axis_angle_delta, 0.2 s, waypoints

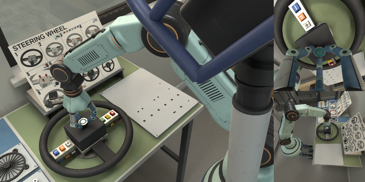R 490 195 127, 1 -1 -100, 43 -90 1, 31, tips 0 -23 146, 21 12 146, -20 12 146. Base. Camera -84 494 823, 51 -53 -68, -75 -66 -5

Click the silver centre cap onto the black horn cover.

position: 0.0 0.0 -0.2; gripper: 1.6; thumb: 0.0 0.5 -0.2; index: -0.8 -0.3 -0.3; middle: 0.8 -0.3 -0.3
base: 0.0 0.0 0.0
